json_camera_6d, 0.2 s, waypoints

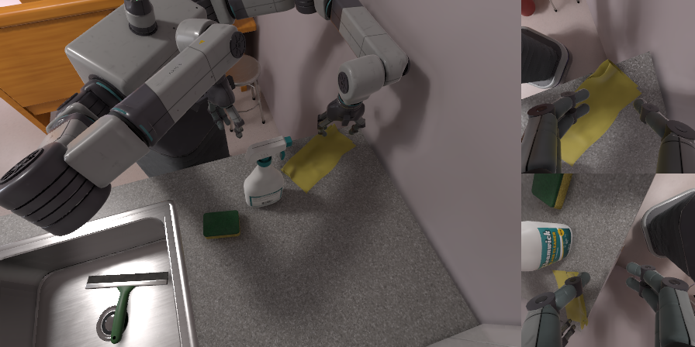R -82 -126 703, 18 62 76, -65 -51 57, 51, tips 0 -34 145, 12 34 147, -12 33 147. L 227 -130 764, 8 31 95, 99 7 -11, 62, tips 0 45 146, 12 -34 147, -12 -34 147. Camera 1602, -1 -47 -88
{"right": {"position": [-0.082, -0.126, 0.703], "rotation": [-0.739, 0.597, -0.312, -0.649, -0.507, 0.567], "gripper": 0.051, "thumb": [0.000, -0.034, 0.145], "index": [0.012, 0.034, 0.147], "middle": [-0.012, 0.033, 0.147]}, "left": {"position": [0.227, -0.130, 0.764], "rotation": [0.100, -0.948, 0.302, 0.992, 0.070, -0.109], "gripper": 0.062, "thumb": [0.000, 0.045, 0.146], "index": [0.012, -0.034, 0.147], "middle": [-0.012, -0.034, 0.147]}}

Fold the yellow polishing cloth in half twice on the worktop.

{"right": {"position": [-0.082, -0.126, 0.703], "rotation": [-0.740, 0.597, -0.310, -0.646, -0.501, 0.576], "gripper": 0.051, "thumb": [0.000, -0.034, 0.145], "index": [0.012, 0.034, 0.147], "middle": [-0.012, 0.034, 0.147]}, "left": {"position": [0.226, -0.139, 0.770], "rotation": [0.251, -0.934, 0.253, 0.961, 0.211, -0.176], "gripper": 0.052, "thumb": [0.000, 0.036, 0.146], "index": [0.012, -0.030, 0.147], "middle": [-0.012, -0.030, 0.147]}}
